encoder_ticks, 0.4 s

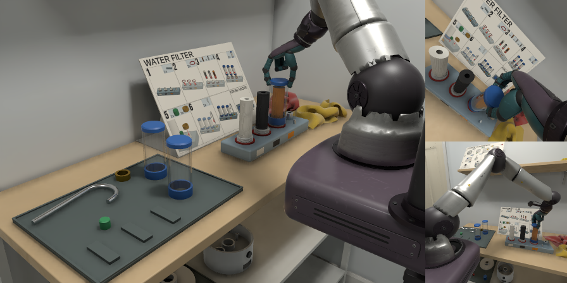R joints 31 45 -35 82 69 62 -101, 484 -383 182, -1 1 -100, 99 17 -1, 49, tips 15 14 124, 24 78 125, 5 77 125, -9 40 60, -21 40 54. Torso joints 755. Base. Camera -124 648 484, 60 -70 -39, -76 -65 0
2398,2562,1652,2979,2835,2757,903,49,15,14,124,24,78,125,5,77,125,-9,40,60,-21,40,54,755,0,0,2048

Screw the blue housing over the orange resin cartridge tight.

2118,2533,1457,3154,2841,2380,1489,34,19,51,114,22,59,122,5,60,119,-10,41,57,-21,42,51,754,0,0,2048
